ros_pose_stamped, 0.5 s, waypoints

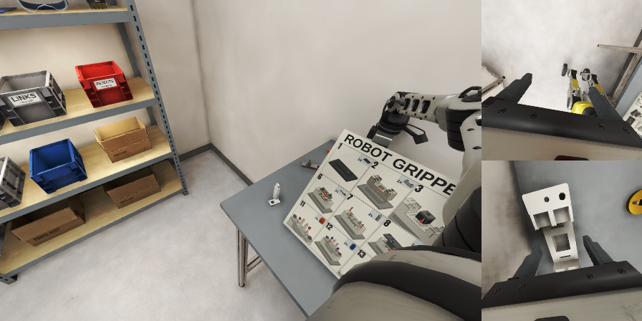R 313 -717 56, 0 0 -100, -28 96 0, 80. L 300 300 362, 0 0 -100, 0 -100 0, 110. Base. Head -31 41. Camera 112 -44 505, 64 -39 -66, -52 -85 0
right_pose: {position: {x: 0.3127, y: -0.7169, z: 0.0564}, orientation: {x: -0.141, y: 0.990, z: 0.001, w: 0.001}}
right_gripper: {position: 0.0800}
left_pose: {position: {x: 0.2998, y: 0.3002, z: 0.3625}, orientation: {x: 1.000, y: 0.000, z: 0.000, w: 0.000}}
left_gripper: {position: 0.1100}
base: {forward: 0.0000, left: 0.0000, turn_left: 0.000}
head: {pan: -0.549, tilt: 0.720}

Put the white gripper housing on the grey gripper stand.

right_pose: {position: {x: 0.3133, y: -0.7168, z: 0.0221}, orientation: {x: -0.142, y: 0.990, z: 0.001, w: 0.001}}
left_pose: {position: {x: 0.2995, y: 0.3003, z: 0.3625}, orientation: {x: 1.000, y: 0.000, z: 0.000, w: 0.001}}
